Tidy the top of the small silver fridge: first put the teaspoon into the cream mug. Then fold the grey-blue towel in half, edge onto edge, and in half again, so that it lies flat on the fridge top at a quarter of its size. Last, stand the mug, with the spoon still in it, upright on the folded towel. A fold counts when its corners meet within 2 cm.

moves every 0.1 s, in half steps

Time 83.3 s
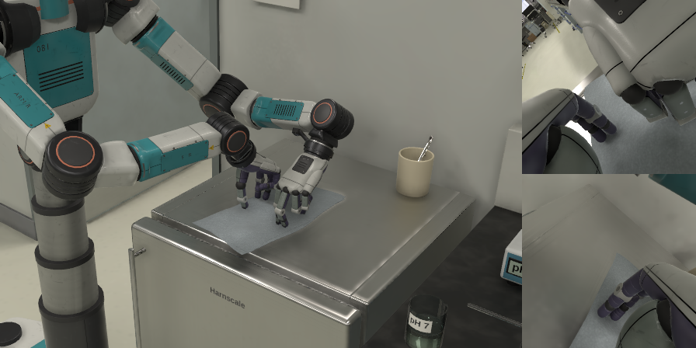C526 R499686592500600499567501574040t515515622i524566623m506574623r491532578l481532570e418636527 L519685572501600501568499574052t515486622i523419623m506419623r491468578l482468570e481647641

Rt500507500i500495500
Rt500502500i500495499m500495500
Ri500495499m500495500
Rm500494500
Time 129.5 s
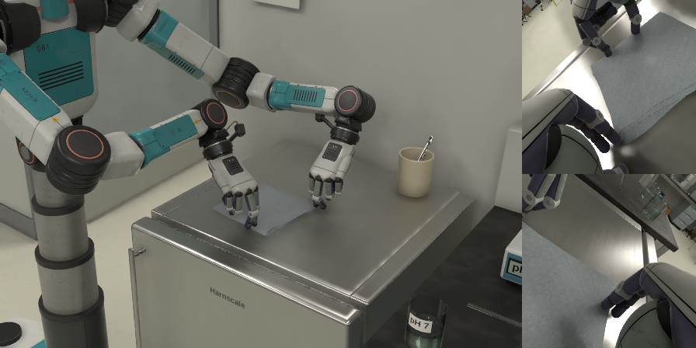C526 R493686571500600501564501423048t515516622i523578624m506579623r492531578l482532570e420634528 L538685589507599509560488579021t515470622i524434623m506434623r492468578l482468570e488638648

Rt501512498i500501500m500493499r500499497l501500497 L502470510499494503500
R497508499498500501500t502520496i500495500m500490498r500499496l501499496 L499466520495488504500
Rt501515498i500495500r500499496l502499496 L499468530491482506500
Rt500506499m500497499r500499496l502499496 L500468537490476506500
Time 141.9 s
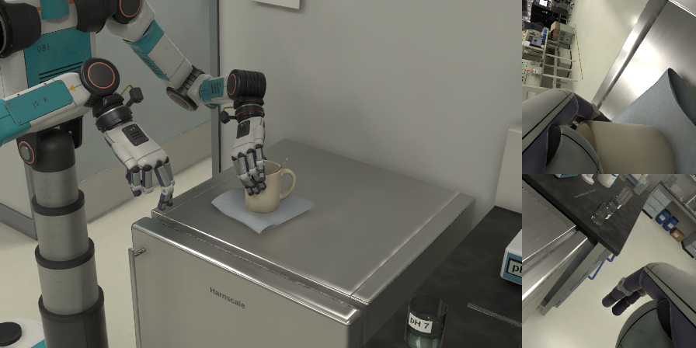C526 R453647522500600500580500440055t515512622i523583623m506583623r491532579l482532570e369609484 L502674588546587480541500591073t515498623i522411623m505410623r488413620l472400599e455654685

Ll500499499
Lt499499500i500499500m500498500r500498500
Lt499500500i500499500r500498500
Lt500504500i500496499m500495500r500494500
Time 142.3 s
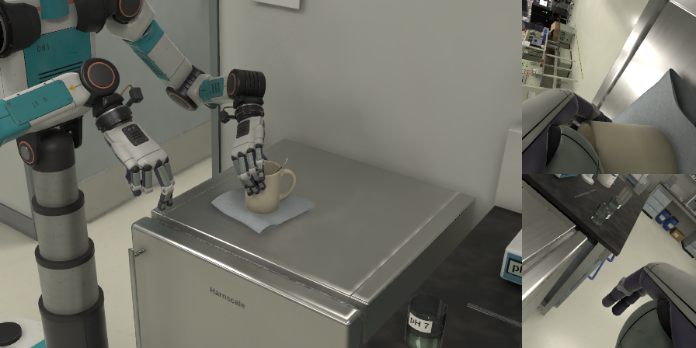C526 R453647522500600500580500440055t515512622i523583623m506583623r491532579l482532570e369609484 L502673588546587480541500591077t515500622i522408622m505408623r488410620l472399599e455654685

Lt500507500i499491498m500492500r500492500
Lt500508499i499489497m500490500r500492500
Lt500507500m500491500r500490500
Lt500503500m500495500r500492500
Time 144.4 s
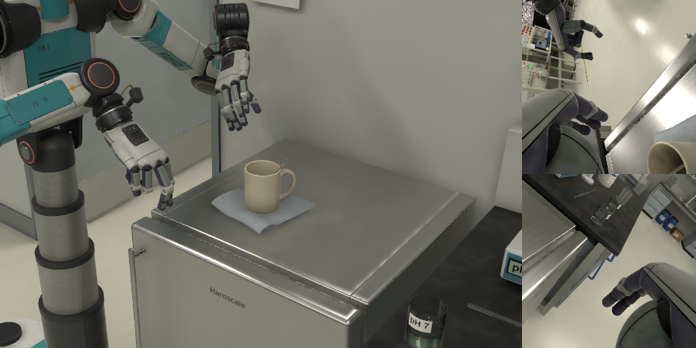C526 R453647522500600500580500440055t515512622i523583623m506583623r491532579l482532570e369609484 L494637591546587480541500591093t515509622i521397619m505396623r488395620l472399599e471644684

hold
hold
hold
hold
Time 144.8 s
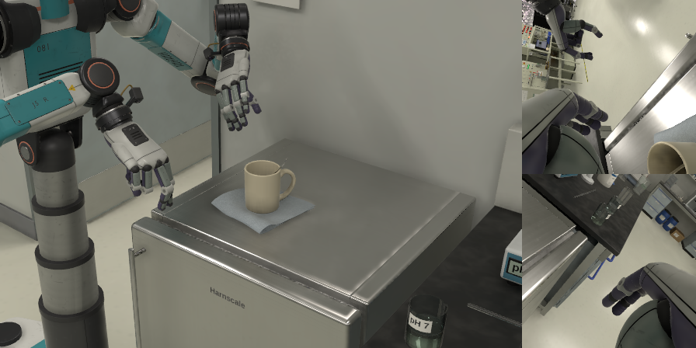C526 R453647522500600500580500440055t515512622i523583623m506583623r491532579l482532570e369609484 L494637591546587480541500591093t515509622i521397619m505396623r488395620l472399599e471644684

hold
hold
hold
hold
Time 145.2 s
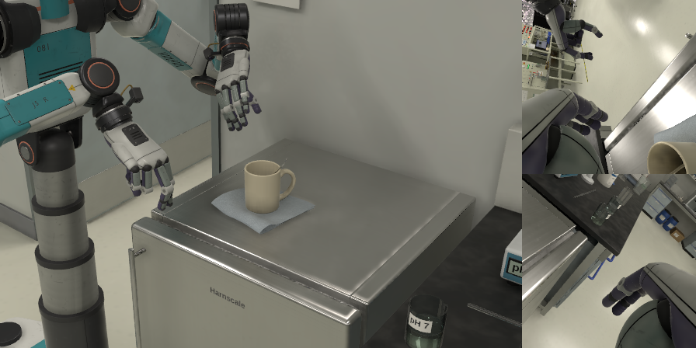C526 R453647522500600500580500440055t515512622i523583623m506583623r491532579l482532570e369609484 L494637591546587480541500591093t515509622i521397619m505396623r488395620l472399599e471644684

done
